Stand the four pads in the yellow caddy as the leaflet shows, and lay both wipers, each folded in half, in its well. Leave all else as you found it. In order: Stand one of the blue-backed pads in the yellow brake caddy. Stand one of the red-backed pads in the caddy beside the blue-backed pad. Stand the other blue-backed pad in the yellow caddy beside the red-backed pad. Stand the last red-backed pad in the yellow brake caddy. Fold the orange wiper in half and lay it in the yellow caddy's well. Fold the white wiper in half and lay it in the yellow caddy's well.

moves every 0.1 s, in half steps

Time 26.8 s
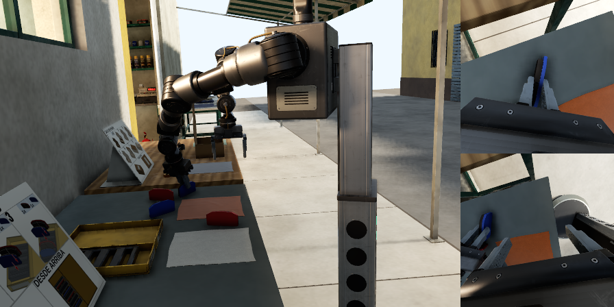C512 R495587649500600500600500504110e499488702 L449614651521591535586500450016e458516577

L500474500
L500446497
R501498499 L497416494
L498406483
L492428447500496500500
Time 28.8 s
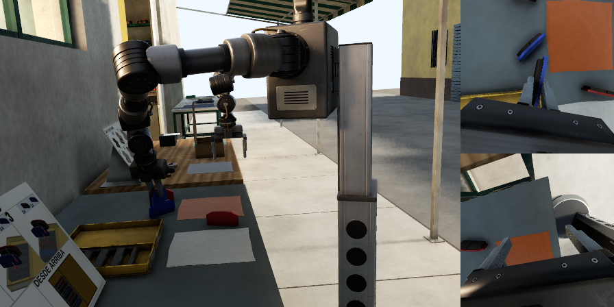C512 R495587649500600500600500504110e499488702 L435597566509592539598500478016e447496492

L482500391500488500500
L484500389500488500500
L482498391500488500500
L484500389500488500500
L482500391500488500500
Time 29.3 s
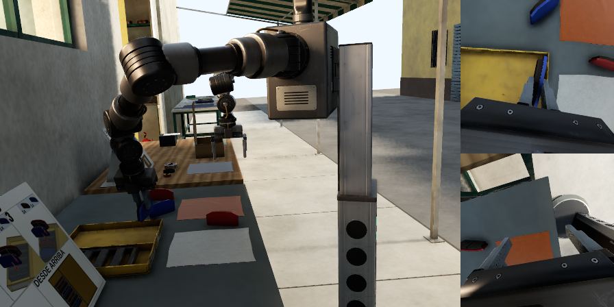C512 R495586649500600500600500504110e499488702 L431597538504592540599500489016e459496470

L484500389500488500500e551504438
L484500389500488500500e551506444
L484500389500488500500
L483498392501488501500
L483498400501488501500
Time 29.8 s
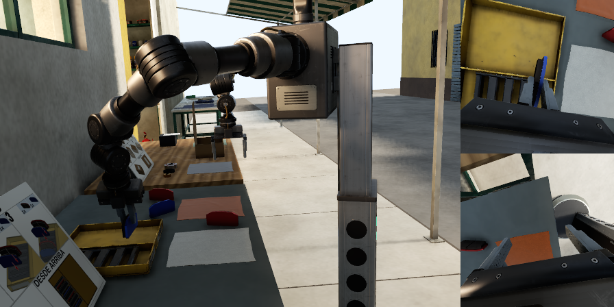C512 R495586649500600500600500504110e499488702 L426598509500591541600500500016e472497457

L487500416500490500500
L491500440500494500500
L495498469
L499498490500498500500
hold
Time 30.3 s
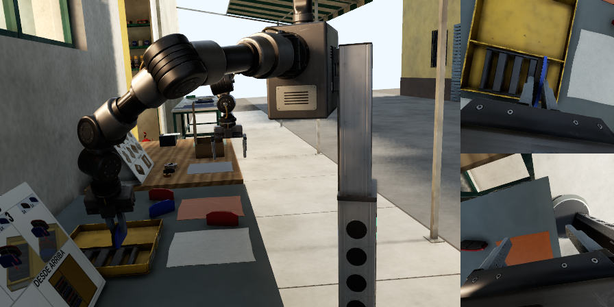C512 R495586649500600500600500504110e499488702 L424598496498591541600500505016e476497453

hold
hold
hold
L507516502
L514534503
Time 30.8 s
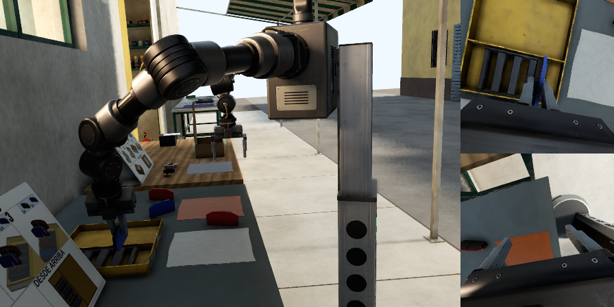C512 R495586649500600500600500504110e499488702 L425600496498591541600500505016e475498453

L513544502
L506542500
L500536500
L501530501
L501526501
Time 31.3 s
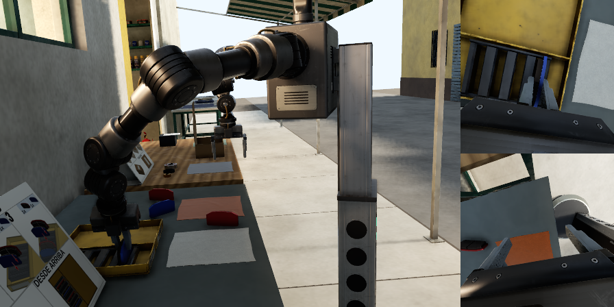C512 R495586649500600500600500504110e499488702 L426610497498591541600500505016e473503456

L500524500
R500500500 L501516499
L500504500
hold
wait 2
L500502500499500499511
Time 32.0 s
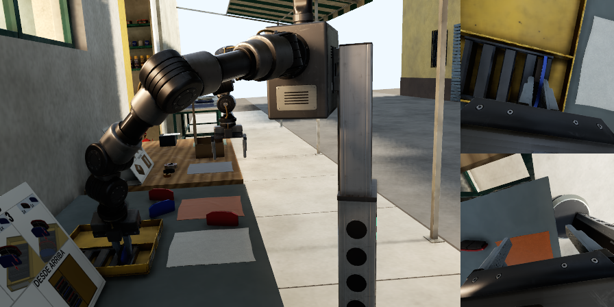C512 R495587649500600500600500504110e499488702 L426613497498591541600500505016e472505457

hold
hold
hold
L500484500
L500460500
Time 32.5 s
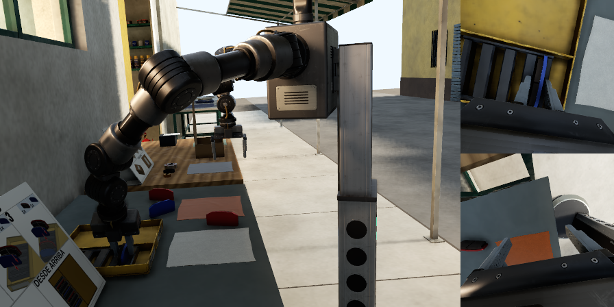C512 R495587649500600500600500504110e499488702 L426613497498591541600499505027e472504457

L500436511499496501528
L502422531497492500500e513460482
L502434561496486496500
L500464591493478493500
L500494608493474493500
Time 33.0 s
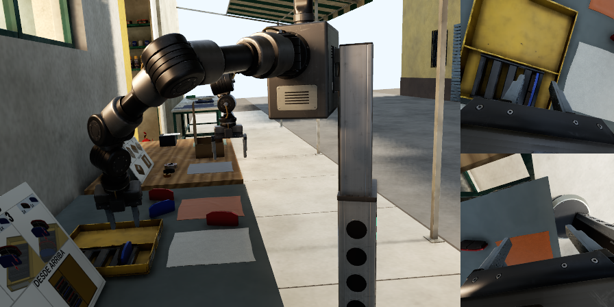C512 R496586649500600500600500504110e499488702 L426598507496593538599498515055e473497455

L499502616493472493500
L501504615493472493500
L501502615495472494500e440508570
L502502613495472494500e441502575
L502502616494472497500
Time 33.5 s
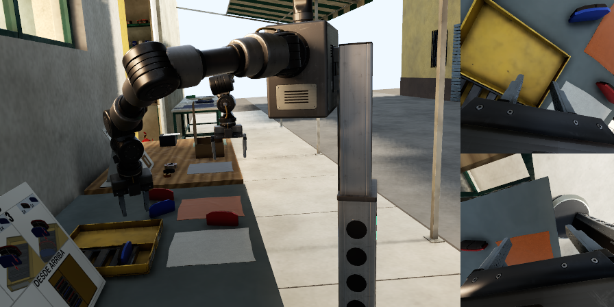C512 R495586649500600500600500504110e499488702 L426599537493595531592494539055e459499471

L501502615494470497500
L499500613494470497500
L501504612493470496500
L501502615494470497500
L501502615496472498500
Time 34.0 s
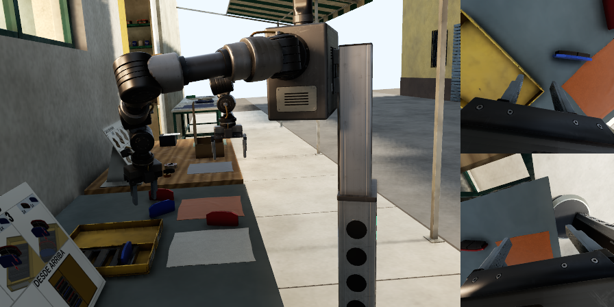C512 R495586649500600500600500504110e499488702 L426599566489597523578494562055e446502497

L501502615496472498500
L501502612496470498500e481508628
L501502612496470498500e489506631
L501500612494470500500
L502502613496470501500
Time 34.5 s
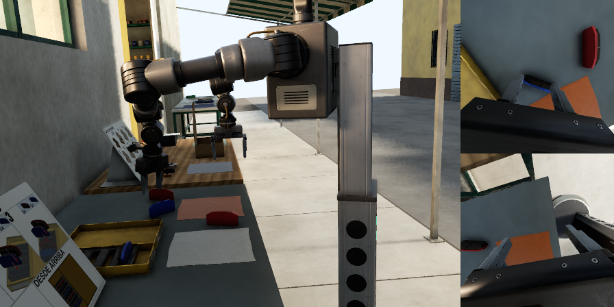C512 R495587649500600500600500504110e499488702 L426600595486598516559496581055e441505530

L501500615496470501500
L501502615497470500500
L501502612496472501500
L501502609497472503500
L501500598498476504500
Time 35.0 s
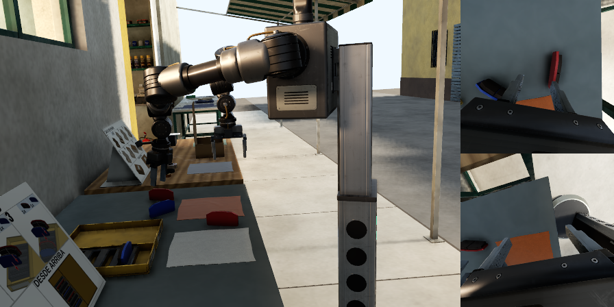C512 R495587649500600500600500504110e499488702 L426601624482598508536499593055e450509564

L501500574498480504500
L500500547499488501500
hold
L497500503
L497500497501500501500
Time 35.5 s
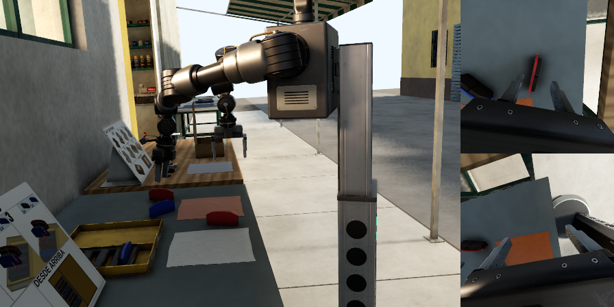C512 R495587649500600500600500504110e499488702 L427601635481598505527500596055e458510578

hold
hold
L500516500
L499534499
L497548497
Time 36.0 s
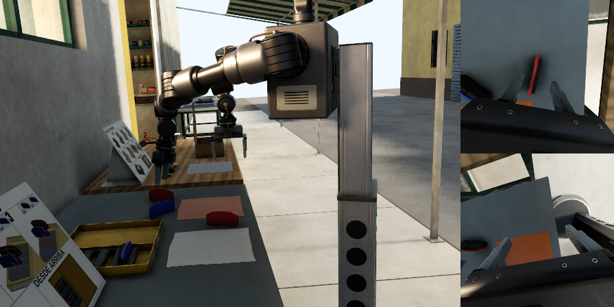C512 R496587649500600500600500504110e499488702 L426604635480598506527500596055e458512578

L496552496499500501500
L497546497
L501536499
L501520499
L500508500
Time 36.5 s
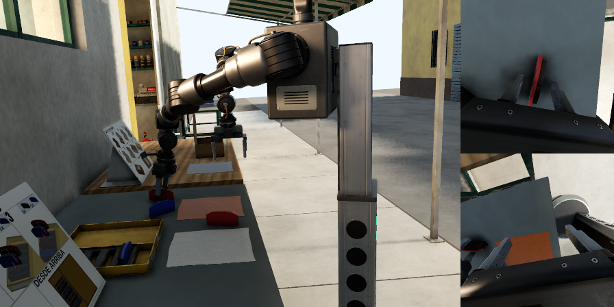C512 R495587649500600500600500504110e499488702 L426615635480598505527501596055e462519581

hold
L500500500500500500460
L501500499500500500460
L501500499500500500460
L500500500500500500460
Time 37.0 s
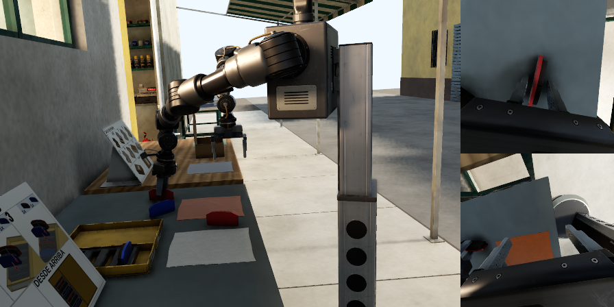C512 R495587649500600500600500504110e499488702 L426615634480598505527501596029e462519581

L500500500500500500471
hold
hold
hold
L500474500
L499446496
